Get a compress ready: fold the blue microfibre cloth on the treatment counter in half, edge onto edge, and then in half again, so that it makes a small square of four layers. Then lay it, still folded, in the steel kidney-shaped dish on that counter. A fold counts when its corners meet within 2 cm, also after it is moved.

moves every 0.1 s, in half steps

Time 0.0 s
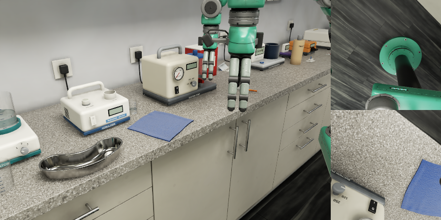C524 R543573509500600500478500403126t500425646i512574647m488574647e602488493 L541553394500600500522500597126t500575645i512426647m488426647e602473381

Lt500499500i500501500m500501500
R500506489504494500500t500506500i500494500m500494500 L495510510504494500500t500494500i500506500m500506500
R499512470511482502500t500512500i500489500m500489500 L484520525511482502500t500488500i500512500m500512500
R498518456517474504500i500489500m500489500 L477530535517474504500t500488500i500512500m500512500
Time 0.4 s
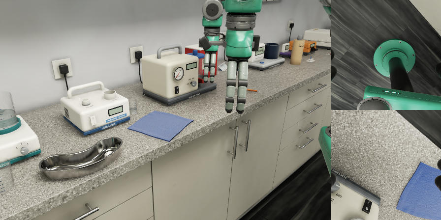C524 R543575505499600505486505401115t500433646i512566647m488566647e603488490 L539556398499600505514495599115t500567646i512435647m488435647e601473381

R496518450519472505500t500510499i500490499m500490499 L473534541519470505500t500490500i500511500m500511500
R498516451519472505500t500507500i500496500m500496500 L474534542522470507500t500493500i500504500m500504500
R498518451519472505500t500505500i500496500m500496500 L472532543522470507500i500504500m500504500
R497520454519472505500t500497501 L475534542522470507500t500503500
